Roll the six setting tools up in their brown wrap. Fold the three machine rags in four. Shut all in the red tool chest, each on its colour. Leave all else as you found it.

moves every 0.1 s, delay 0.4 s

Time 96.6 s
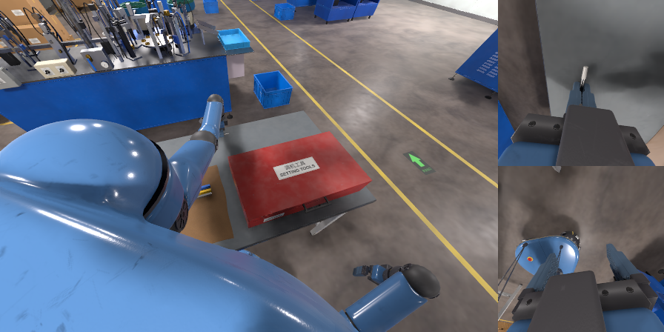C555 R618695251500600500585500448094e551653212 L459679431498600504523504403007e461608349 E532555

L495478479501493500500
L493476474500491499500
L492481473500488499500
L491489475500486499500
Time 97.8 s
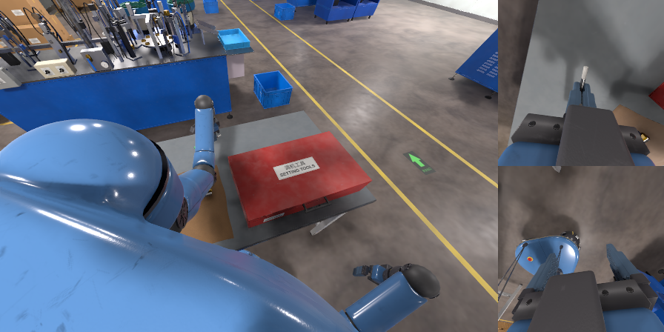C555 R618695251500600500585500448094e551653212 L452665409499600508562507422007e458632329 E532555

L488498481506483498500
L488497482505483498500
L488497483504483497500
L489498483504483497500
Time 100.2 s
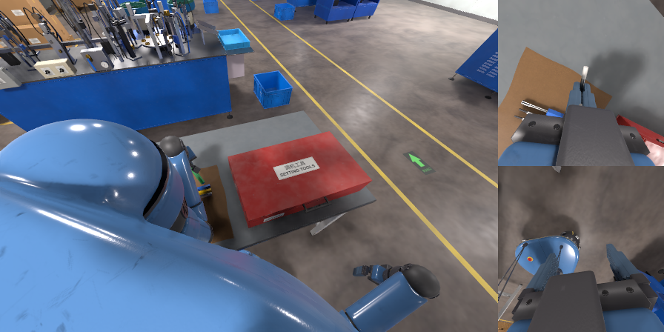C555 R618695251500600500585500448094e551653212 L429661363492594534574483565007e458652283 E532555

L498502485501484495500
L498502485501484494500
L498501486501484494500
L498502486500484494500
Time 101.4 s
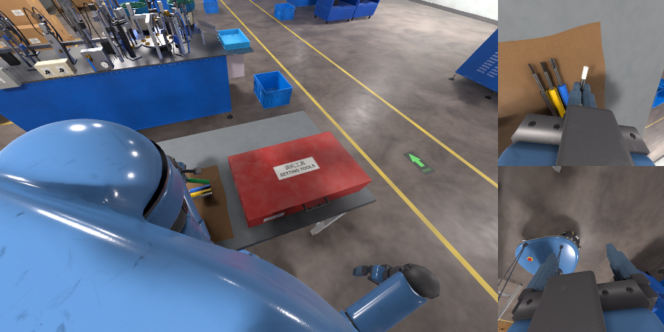C555 R618695252500600500585500448094e551653212 L427663343491594533503468595007e465653267 E532555

hold
hold
hold
hold
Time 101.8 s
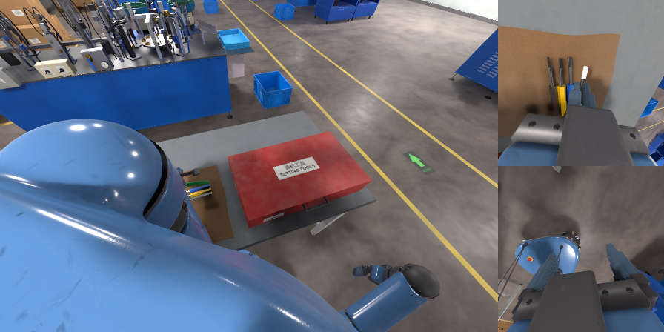C555 R618695252500600500585500448094e551653212 L427665337490594532482467593007e468652262 E532555

L501500500
B499501500
hold
R500500500
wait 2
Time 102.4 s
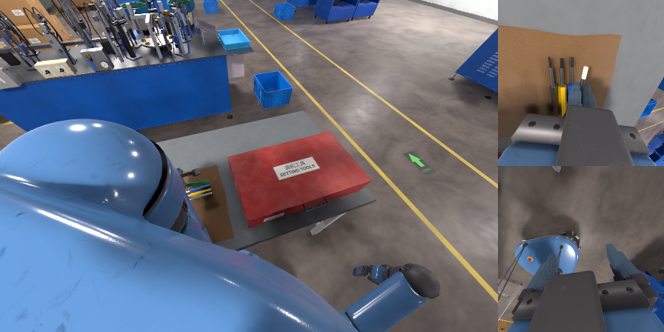C555 R618695252500600500585500448094e551653212 L427665337489594532482467593007e468652261 E532555

hold
B499501500
B495504499
B490507499
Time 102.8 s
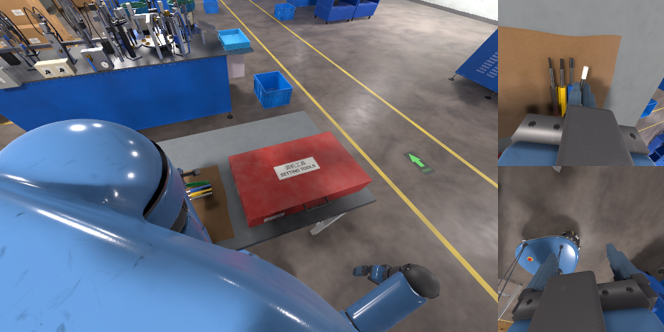C555 R618695252500600500585500448094e551653212 L427665337490594532482467593007e469652261 E532555

B486510498
B482514497
B478517497
B474520497
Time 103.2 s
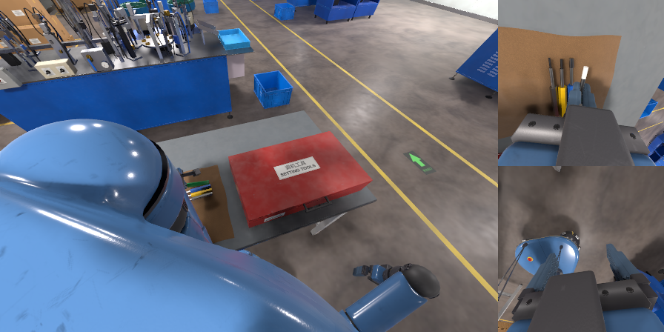C555 R617696251500600499585500448094e550653212 L427665337489594531482467593007e468652261 E532555

B471522496
B468524495
B465527495
B462529494
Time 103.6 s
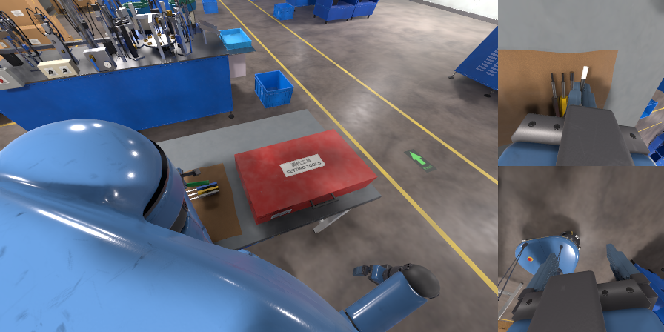C555 R618696252500600500585500448094e551653212 L427665337489594532482467593007e468652261 E532555

B459531494
B457532494
B456533494
B456534494
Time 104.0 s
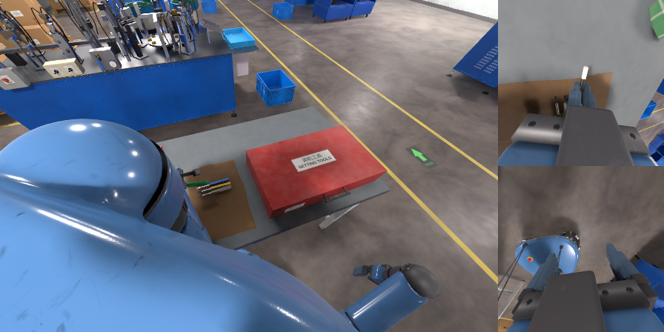C555 R618696252500600500585500448094e551653212 L427665337489594532482467593007e468652261 E532555

B455535493
B455535493
B455534494
B455534494
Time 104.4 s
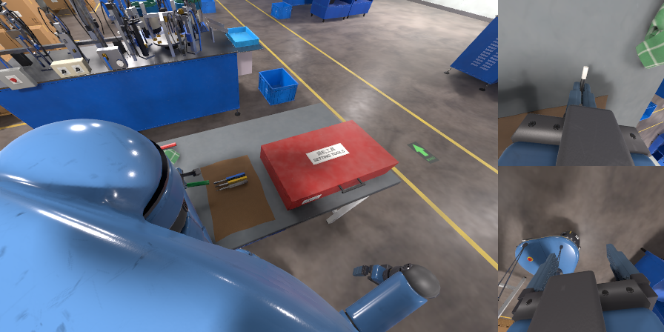C555 R618695252500600500585500448094e551653212 L427665337490594532482467593007e468652261 E532555

B456533494
B458532494
B460530494
B463529494
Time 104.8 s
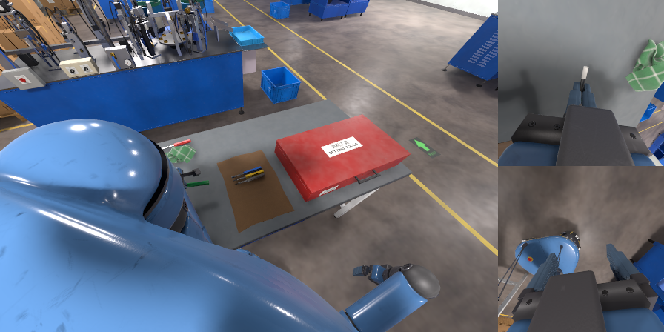C555 R618695251500600500585500448094e551653212 L427665337490594532482467593007e468652261 E532555

B465527495
B468524496
B471522496
B475519496
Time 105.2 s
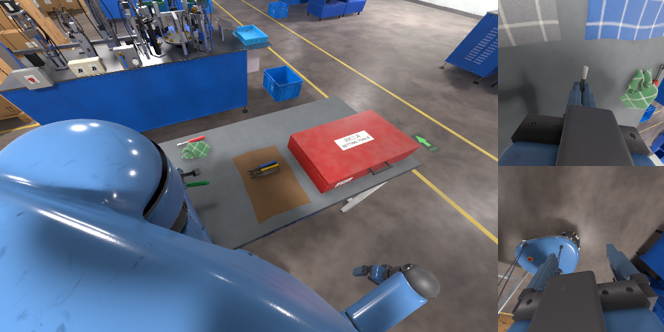C555 R618695252500600500585500448094e551653212 L427665337490594532482467593007e469652261 E532555

B479516497
B483513498
B487510498
B491506498
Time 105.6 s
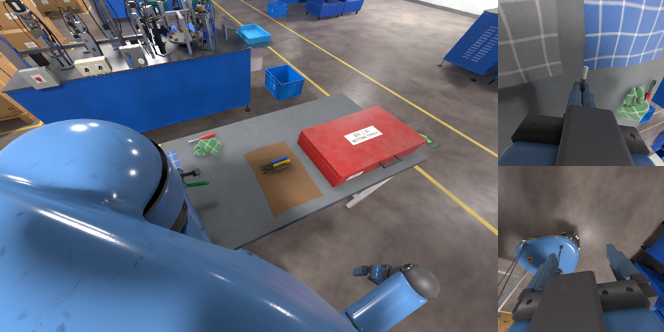C555 R618695252500600500585500448094e551653212 L427665337490594532482467593007e469652261 E532555

B496503499
hold
hold
hold
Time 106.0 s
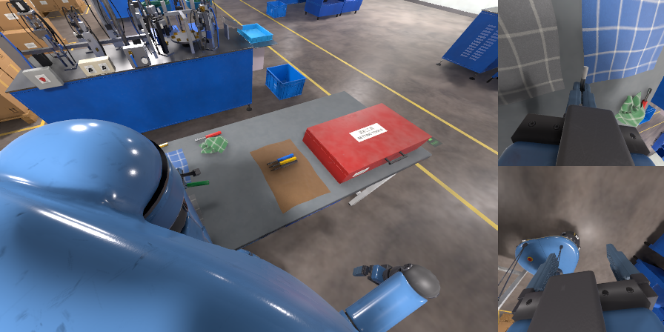C555 R618695252500600500585500448094e551653212 L427665337490594532482467593007e469652261 E532555

hold
hold
L509500504499499499500
L520500509499498498500
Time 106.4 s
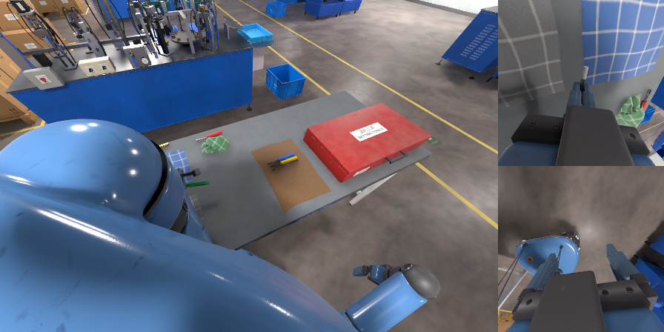C555 R618695252500600500585500448094e551653212 L427665337490594532482467593007e468652261 E532555

L529500514499498498500
L534500517500498497500
L537500517501498496500
L537499516501497496500
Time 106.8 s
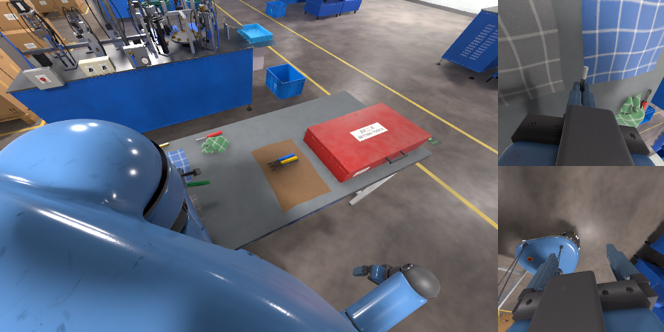C555 R618695252500600500585500448094e551653212 L429665338490595531481468593007e468652261 E532555

L538498517501497496500
L539499519501498496500
L539499519501498495500
L538499517501498494500
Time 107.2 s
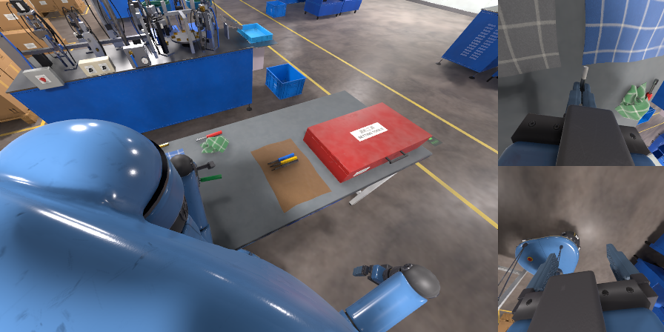C555 R618695252500600500585500448094e551653212 L443665345492595530477469592007e465653262 E532555

L538500516501498494500
L539500516500498494500
L538500516499498494500
L538500516499497494500
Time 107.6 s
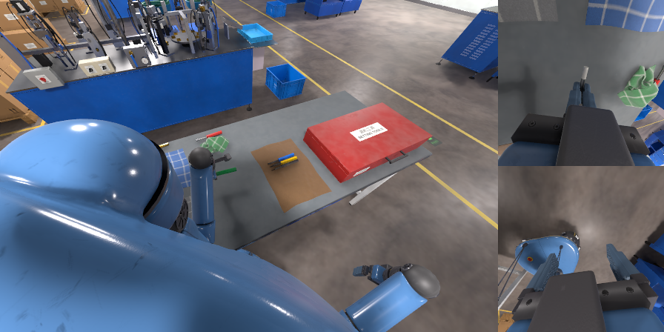C555 R618695252500600500585500448094e551653212 L460665353496595531471469591007e463653268 E532555

L538500516499497494500
L538499515498498494500
L537498515497498494500
L536498516497498495500
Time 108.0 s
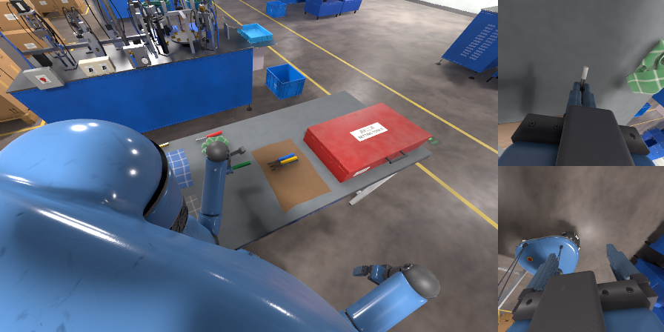C555 R618695252500600500585500448094e551653212 L477665360503595531466472590007e464653277 E532555

L536498517496498495500
L537498516495498496500
L537500514495499498500
L536502512496500500500
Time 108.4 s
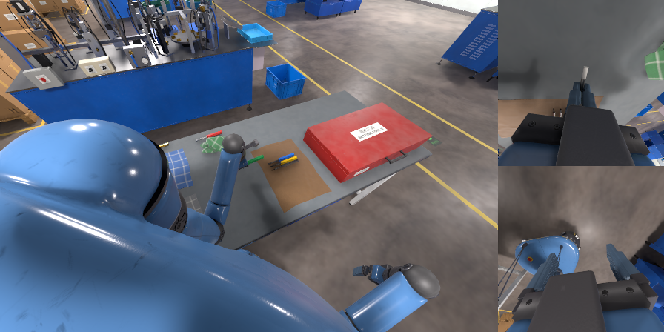C555 R618695252500600500585500448094e551653212 L494665367509596527460478589007e468651287 E532555

L536504510495500501500
L537505508494500502500
L535506506493500502500
L531507505493500503500
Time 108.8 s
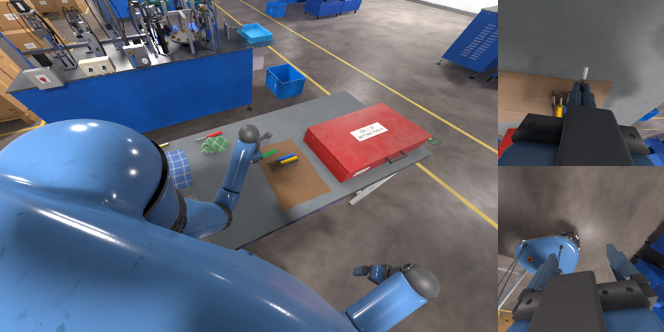C555 R618695251500600500585500448094e551653212 L511665374513597521457487589007e475648299 E532555

L524506503494500502500
L516503502496500501500
L508500501
L502499500500500500500
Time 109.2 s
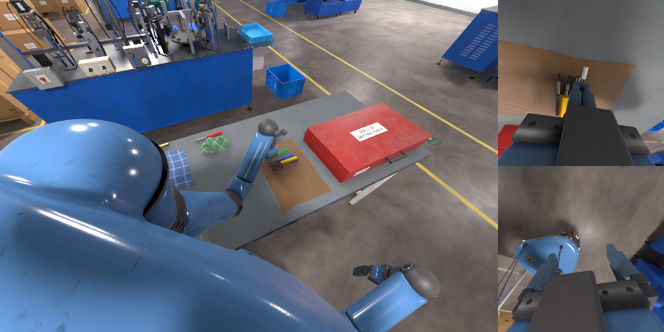C555 R618695252500600500585500448094e551653212 L527668378510599511457494590007e485642309 E532555

hold
hold
L501501500500500501500
L503502500
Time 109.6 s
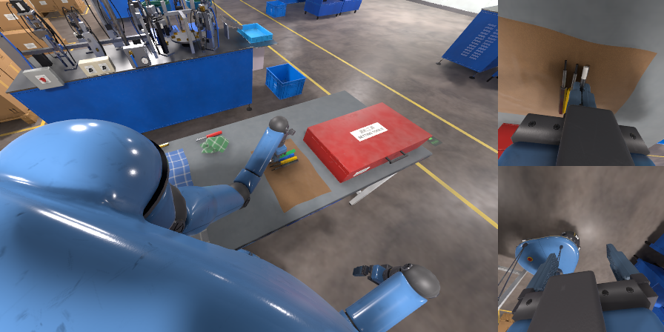C555 R618695251500600500585500448094e551653212 L535670379507600505457499590007e490637313 E532555

L505503500499501502500
L505504499498501503500
L504503499498500503500
L504502499499500503500
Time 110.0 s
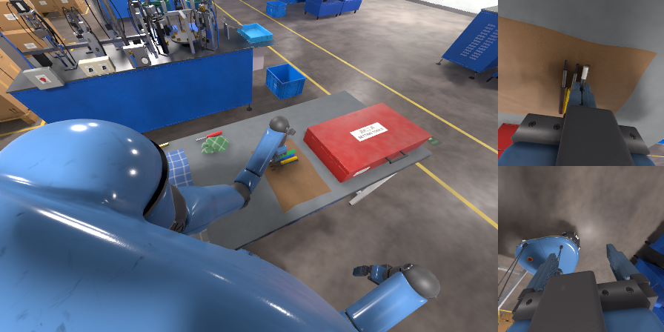C555 R618695252500600500585500448094e551653212 L535670379506600505457499590007e490637314 E532555

L504502499499500502500
L503502499499500501500
hold
hold
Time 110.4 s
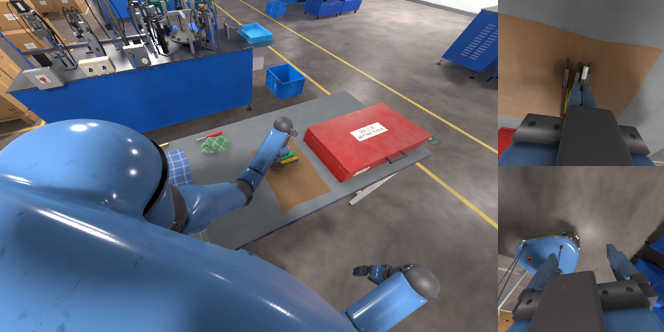C555 R618695252500600500585500448094e551653212 L537672379503600502457499591007e493636315 E532555

hold
L500500500
L499502500
L499502500
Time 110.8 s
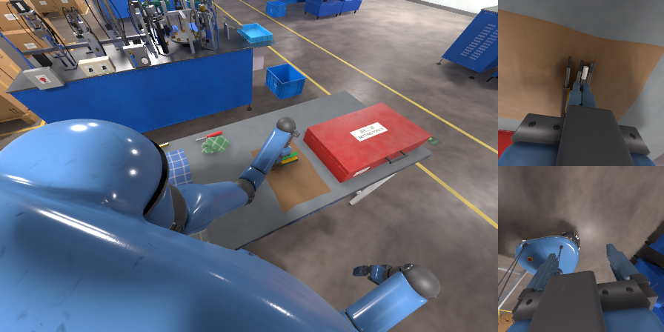C555 R618695252500600500585500448094e551653212 L538672379500600501458499591007e494635316 E532555

L500502500
L501502500
L501502500
L500502500
L500503500
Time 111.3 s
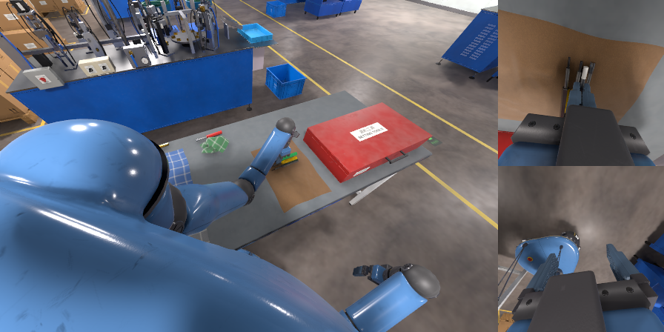C555 R618695252500600500585500448094e551653212 L538673379500600501458499591007e494635315 E532555

L500503500
L500499500
L500497500
hold
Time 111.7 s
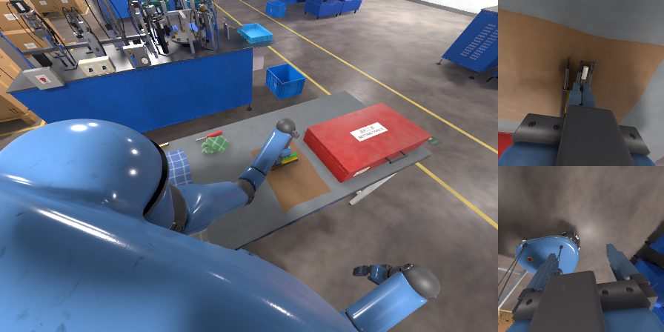C555 R618695252500600500585500448094e551653212 L538674379500600501458499591007e494635315 E532555

hold
hold
hold
L500500500500500500506
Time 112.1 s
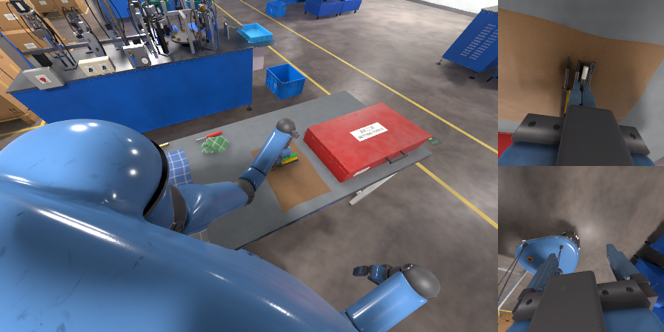C555 R618695252500600500585500448094e551653212 L538674379500600501458499591007e494635315 E532555

hold
hold
hold
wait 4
L499488501502500497500
